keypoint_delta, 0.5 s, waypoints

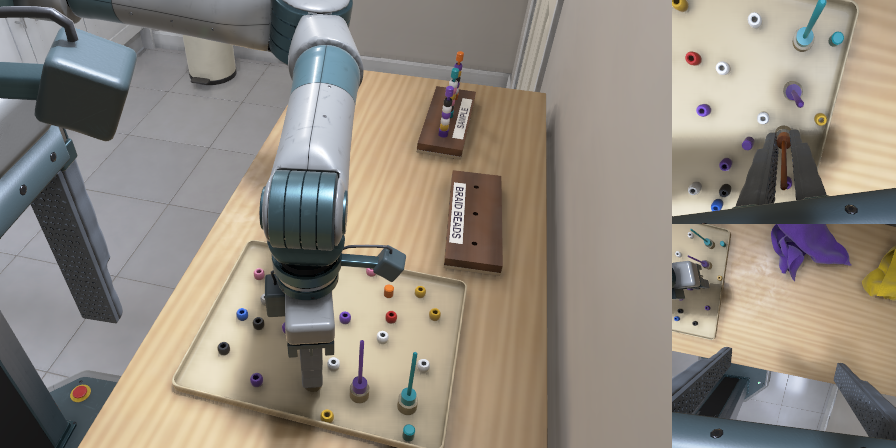R -161 286 170, 0 100 0, -18 0 -98, 128. L -29 617 412, 0 100 0, 7 0 -100, 16. Base. Camera 655, 0 68 74, 100 0 0

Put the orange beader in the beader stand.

R499500501501500499501499499 L548454544497499515500500484 B500500500
